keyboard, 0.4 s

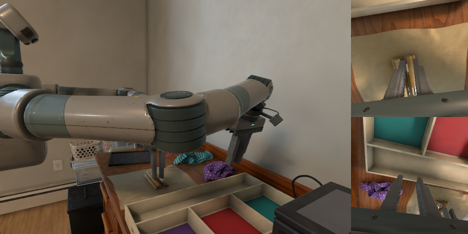R 206 272 660, -14 96 22, -85 0 -52, 30. L -62 366 728, 0 100 0, -88 0 -47, 18. Base. Camera 423, 0 18 98, 100 -2 0

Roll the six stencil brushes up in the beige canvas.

R> a3 f1 w2 q6 l2 x4 L> a1 r8 w20 q7 z9
